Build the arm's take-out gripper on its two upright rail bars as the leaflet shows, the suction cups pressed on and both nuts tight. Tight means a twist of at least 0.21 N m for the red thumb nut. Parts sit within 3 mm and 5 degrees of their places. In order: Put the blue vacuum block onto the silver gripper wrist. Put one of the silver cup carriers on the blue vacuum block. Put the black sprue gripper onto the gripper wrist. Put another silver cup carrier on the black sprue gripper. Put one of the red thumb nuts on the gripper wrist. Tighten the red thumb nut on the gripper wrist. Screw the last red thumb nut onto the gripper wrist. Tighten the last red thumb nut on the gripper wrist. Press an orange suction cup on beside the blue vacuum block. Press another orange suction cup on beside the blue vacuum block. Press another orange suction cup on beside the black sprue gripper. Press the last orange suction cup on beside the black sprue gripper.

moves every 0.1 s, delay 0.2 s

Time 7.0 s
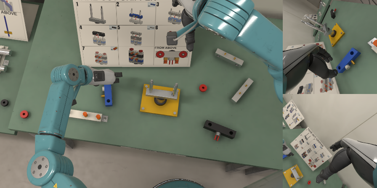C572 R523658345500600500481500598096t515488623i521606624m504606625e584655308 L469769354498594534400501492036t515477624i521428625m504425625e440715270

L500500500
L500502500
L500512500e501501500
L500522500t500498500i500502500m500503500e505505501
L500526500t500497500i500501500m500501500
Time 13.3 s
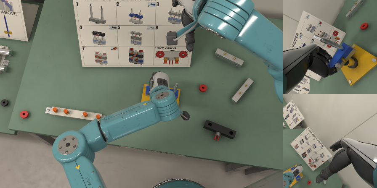C572 R523658345500600500481500598096t515488623i521606624m504606625e584655308 L510758339472596506483501401020t516471624i522436625m504436625e454715280

R522532502498495499500t500503501i500497501m500496500e537517517 Lt500501500i500499500m500499500
R526538502497494499500t500511502i500492502m500494500e546515515 L500496500t500501500i500498500m500498500
R528542501497493498500t500500499i500501500m500500499e549513511 L500486500t500501500i500498500m500498500e499490503
R528543501497493498500t500502499i500500499m500496500e548513507 L500475500t500502500i500498500m500497500
R528543501496492499500t500499499m500495500e544517505 L500465500t500508500i500492500m500492500
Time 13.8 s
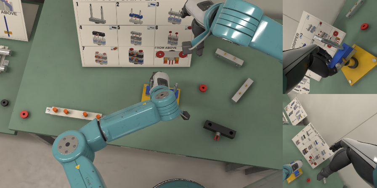C572 R533673345501600498473503596087t515497625i521597627m504601625e604662315 L510757339472596506483501401025t516474624i522434626m504434625e454713281

R528543501496493499500t500504500i500499499 L500462499t500507500
R528543502497493498500i500497498m500495500 L500459500
R528543502497493498500t500510501i500503499m500498500 L499460500
R529542502497493498500t501522500i500494501m500493500 L495461499
R529542502497493499500t500503500i500503499m500496500 L489464498
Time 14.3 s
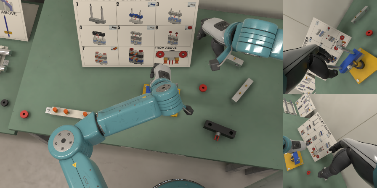C572 R548696346505600493460508591080t515500625i521593627m504595625e624675316 L510738339472596506483502401040t516481624i522426626m504426625e453704284

R528542502497492499500t500498499i500496498m500495500 L479471496
R528543501497492498500t499495499i500497498m500495500 L471480495
R528543501497493498500i500493499m500495500e529520488 L471485495e478490486
R528542502497493498500t500510500i500497501e528517486 L476488495
R528542502497493498500t501523498i500489500m500492499 L486493497
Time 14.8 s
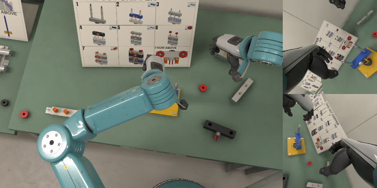C572 R563719346509599489448514584067t515507624i521590625m504588625e641689311 L501723338472596506483501401041t516481624i522425626m504425625e445697280

R528543501497493499500t500503500i500496500m500496500 L495498499
R528543501498493499500t500498500i500499499m500495500
R529543502498493498500t499495501i500497500m500496501
R528543502497493498500m500496500
R528543501497493499500t500504500i500495500m500495500
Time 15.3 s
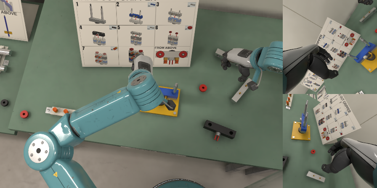C572 R578741347513598486438519576051t515516624i521583625m504581625e653698303 L496720337472596506483501401041t516481624i522425626m504425625e443696278

R528542501498493499500i500495500m500496500
R527540501498493498500t500504499m500498499
R522533501498495498500t501516497i500489498m500495499
R515524501499496499500t500501500i500497500m500498500e504503495
R508513501t501508499i500493499m500496500e502500498
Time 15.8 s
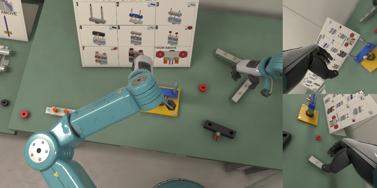C572 R593763347519597483430525566040t515520624i521576626m504575625e659704296 L496720337472596506483501401041t516481624i522425626m504425625e443696278

Rt500493502i500502501m500501501
Rt500495501 L500500500
R500499500
hold
hold
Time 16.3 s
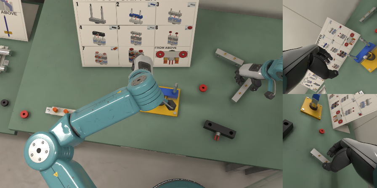C572 R596768347519597483428526564035t515522625i521572626m504573626e660704296 L496720337472596506483501401041t516481624i522425626m504425625e443696278

R499507500
R499515500
R499521500
R499522500t500502500i500498500m500497500
R500520500t500505499i500496499m500498499
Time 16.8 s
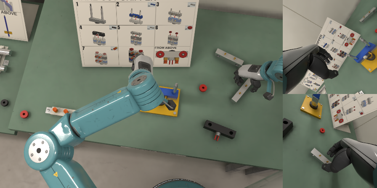C572 R596772348519597483428526564037t515521625i521572626m504573626e659706296 L496720337472596506483501401041t516481624i522425626m504425625e443696278

R500515500t500503500i500497500m500497500
R500509500t500505500i500495500m500495500
R500504500500500500500
Rt500504500i500495500m500495500
R500501500t500504500i500495500m500495500
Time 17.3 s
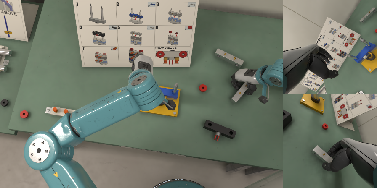C572 R596780348519597483428526564027t515526624i521567625m504568625e658709296 L496720337472596506483501401041t516481624i522425626m504425625e443696278

R500501500t500504500i500499500m500495500
R500502500t499500500i500499500m500499500
Rt500510497i500493498m500497498
Rt502519494i500486496m500494497
Rt503526491i499483494m500492497
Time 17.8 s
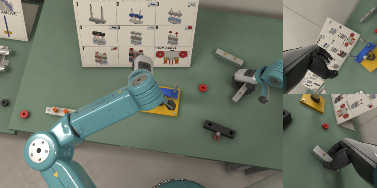C572 R596781348519597483428526564020t515528624i521564626m504564625e657709296 L496720337472596506483501401041t516481624i522425626m504425625e443696278

Rm500492497
R500498499i499483494m500491497
R500490499
R498478500501501501500
R492465499505502502500
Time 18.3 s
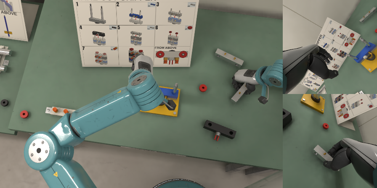C572 R596779347519597483428526564017t515531624i521563625m504563625e658709296 L496720337472596506483501401041t516481624i522425626m504425625e443696278

R485457497509504503500
R480453496512506505500
R479452495514507505500e506487498
R478452494514506505500e503487501
R477452494514506505500
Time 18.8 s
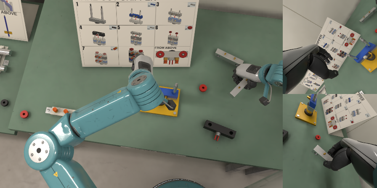C572 R588758346512599499433509573017t515531624i521562625m504563625e662703294 L496720337472596506483501401041t516481624i522425626m504425625e443695278

R476453495514507506500
R475454495515507506500
R475457494515507506500
R474460493515507506500
R474464494516507506500
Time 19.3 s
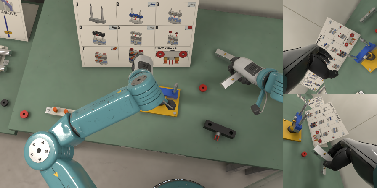C572 R575733344504597525443482580017t515531624i521562625m504563625e659700298 L496720337472596506483501401041t516481624i522425626m504425625e443696278

R474468494516507505500e474501520
R474473494516507505500e468501521
R474477494516507505500e465503520
R477483495514507505500e467505517
R479488495512506505500
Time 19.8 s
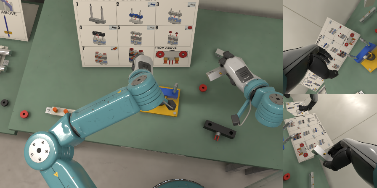C572 R561717343500586551456454577017t515531624i521562625m504563625e644701309 L496720337472596506483501401041t516481624i522425626m504425625e443696278

R478493495513506504500
R476496495515506505500
R474499495516507506500
R473503495516507506500
R473507494516507506500
